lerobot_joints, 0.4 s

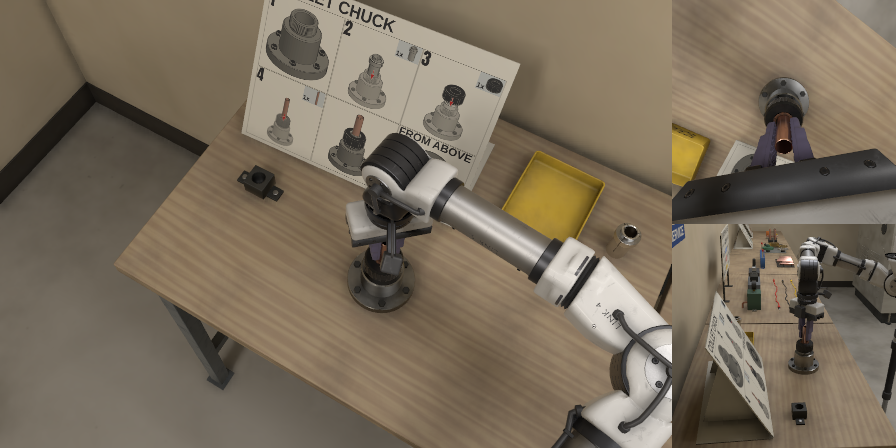R joints 21 107 -87 104 -73 89 41, 648 261 123, 0 0 -100, -68 74 0, 19. Torso joints 579. Base. Camera 243 94 1040, 39 24 -89, 52 -86 -1
{"j1.pos": 21.4, "j2.pos": 107.1, "j3.pos": -87.3, "j4.pos": 104.4, "j5.pos": -72.6, "j6.pos": 88.5, "j7.pos": 40.5, "grip.pos": 17, "t1.pos": 579.4, "forward.pos": 0.0, "left.pos": 0.0, "turn_left.pos": 0.0}

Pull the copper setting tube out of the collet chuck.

{"j1.pos": 21.4, "j2.pos": 109.5, "j3.pos": -84.4, "j4.pos": 102.5, "j5.pos": -69.6, "j6.pos": 91.3, "j7.pos": 39.6, "grip.pos": 0, "t1.pos": 579.5, "forward.pos": -0.1, "left.pos": -0.1, "turn_left.pos": 0.0}
